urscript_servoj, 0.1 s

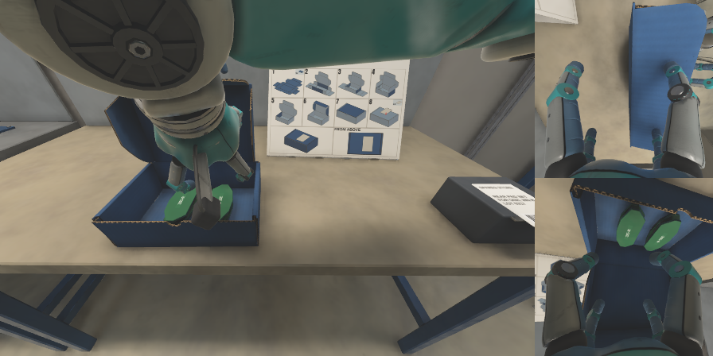R joints 78 9 -81 106 32 -95 52, 401 83 956, 66 14 -74, 34 82 46, 90, tips 0 -52 123, 52 0 123, 0 52 123, -52 0 123. L joints 89 38 -68 74 -87 96 -82, 538 142 1057, -1 -1 -100, -71 -70 1, 126, tips 0 72 123, 73 0 123, 0 -73 123, -74 0 122. Torso joints 480. Base. Head 0 36. Camera 164 0 1089, 81 0 -59, 0 -100 0
servoj([1.3663, 0.1555, -1.4090, 1.8548, 0.5653, -1.6594, 0.9017]) # right
rq_move(73) # right
set_thumb([0.000, -0.052, 0.123]) # right
set_index([0.052, 0.000, 0.123]) # right
set_middle([0.000, 0.052, 0.123]) # right
set_ring([-0.052, 0.000, 0.123]) # right
servoj([1.5463, 0.6631, -1.1901, 1.2850, -1.5166, 1.6683, -1.4297]) # left
rq_move(0) # left
set_thumb([0.000, 0.072, 0.123]) # left
set_index([0.073, 0.000, 0.123]) # left
set_middle([0.000, -0.073, 0.123]) # left
set_ring([-0.074, 0.000, 0.122]) # left
set_torso([0.480])
set_base([0.000, 0.000, 0.0000])
set_head([0.0005, 0.6287])

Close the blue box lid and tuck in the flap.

servoj([1.3572, 0.2390, -1.3801, 1.9159, 0.6959, -1.6335, 0.7807]) # right
rq_move(72) # right
servoj([1.5433, 0.6629, -1.1941, 1.2881, -1.5255, 1.6612, -1.4290]) # left
set_thumb([0.000, 0.069, 0.124]) # left
set_ring([-0.070, 0.000, 0.124]) # left
